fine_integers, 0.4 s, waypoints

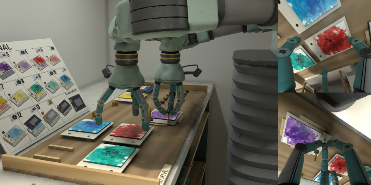R 396 56 56, 0 0 -100, 0 100 0, 14, tips 0 -14 146, 13 8 146, -14 8 146. L 477 215 68, 0 2 -100, 0 -100 -2, 131, tips 0 73 147, 64 -36 147, -63 -37 147. Base. Camera 201 937 325, 31 -92 -23, -95 -32 0
39628,5604,5613,16,-31391,15,1422,0,-1442,14618,1258,799,14573,-1360,845,14619,47728,21530,6818,-31249,-37,-50,13075,0,7344,14689,6372,-3646,14677,-6348,-3656,14698,0,0,0

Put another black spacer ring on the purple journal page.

39557,5669,4974,3,-31385,-6,0,0,-1118,14467,558,499,14273,-681,606,14318,47731,21511,6818,-31244,-37,-49,13058,0,7348,14688,6434,-3670,14675,-6306,-3670,14702,20,-2,0
